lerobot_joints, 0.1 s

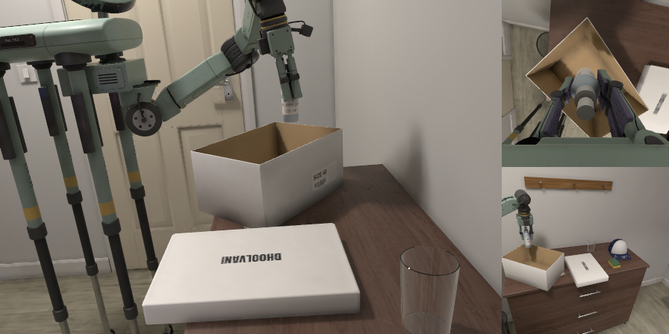R joints -12 115 68 82 -104 -113 94, 672 -270 1106, 16 3 -99, 18 -98 0, 38. Torso joints 605. Camera 618 -1272 1255, -5 95 -32, 100 3 -9
{"j1.pos": -12.3, "j2.pos": 115.4, "j3.pos": 67.6, "j4.pos": 82.0, "j5.pos": -104.1, "j6.pos": -113.4, "j7.pos": 94.0, "grip.pos": 32, "t1.pos": 605.5}

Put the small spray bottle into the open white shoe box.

{"j1.pos": -12.3, "j2.pos": 115.5, "j3.pos": 67.7, "j4.pos": 81.7, "j5.pos": -104.3, "j6.pos": -113.3, "j7.pos": 94.1, "grip.pos": 24, "t1.pos": 605.1}
